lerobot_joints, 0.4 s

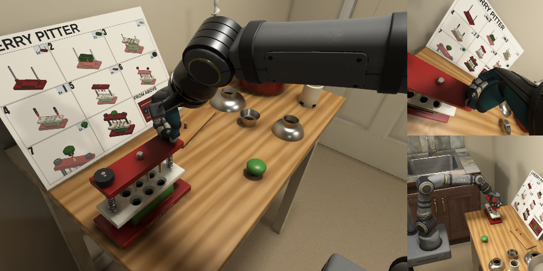R joints 43 1 51 103 -23 45 38, 510 22 147, 1 0 -100, 95 -32 1, 20, tips 10 23 104, 20 54 105, 4 57 105. Torso joints 389. Base. Camera 230 303 456, 45 -64 -62, -79 -61 5
{"j1.pos": 43.2, "j2.pos": 1.0, "j3.pos": 50.6, "j4.pos": 102.5, "j5.pos": -22.8, "j6.pos": 44.7, "j7.pos": 37.7, "grip.pos": 25, "thumb_x.pos": 10.2, "thumb_y.pos": 22.5, "thumb_z.pos": 103.9, "index_x.pos": 20.1, "index_y.pos": 54.2, "index_z.pos": 104.5, "middle_x.pos": 3.7, "middle_y.pos": 56.9, "middle_z.pos": 104.7, "t1.pos": 389.0, "forward.pos": 0.0, "left.pos": 0.0, "turn_left.pos": 0.0}

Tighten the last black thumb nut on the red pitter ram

{"j1.pos": 43.2, "j2.pos": 0.5, "j3.pos": 50.5, "j4.pos": 100.1, "j5.pos": -21.5, "j6.pos": 47.3, "j7.pos": 36.4, "grip.pos": 31, "thumb_x.pos": 10.4, "thumb_y.pos": 20.1, "thumb_z.pos": 103.8, "index_x.pos": 20.3, "index_y.pos": 56.7, "index_z.pos": 104.6, "middle_x.pos": 3.5, "middle_y.pos": 58.7, "middle_z.pos": 104.9, "t1.pos": 389.1, "forward.pos": 0.1, "left.pos": 0.0, "turn_left.pos": 0.0}
